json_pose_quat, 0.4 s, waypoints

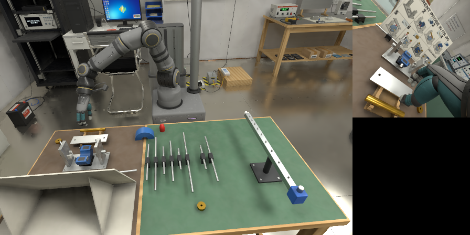R 290 -379 106, -1 -7 -100, 97 -24 1, 32, tips 13 17 105, 17 62 105, 4 62 105. Base. Camera 1023 -28 637, -80 5 -60, 8 100 -2
{"arm": {"position": [0.290, -0.379, 0.106], "rotation": [0.024, 0.788, 0.614, -0.023], "gripper": 0.032, "thumb": [0.013, 0.017, 0.105], "index": [0.017, 0.062, 0.105], "middle": [0.004, 0.062, 0.105]}, "base": [0.000, 0.000, 0.000]}

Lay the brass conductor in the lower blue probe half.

{"arm": {"position": [0.262, -0.382, 0.097], "rotation": [0.000, 0.714, 0.701, -0.001], "gripper": 0.031, "thumb": [0.013, 0.017, 0.104], "index": [0.018, 0.060, 0.105], "middle": [0.004, 0.061, 0.105]}}
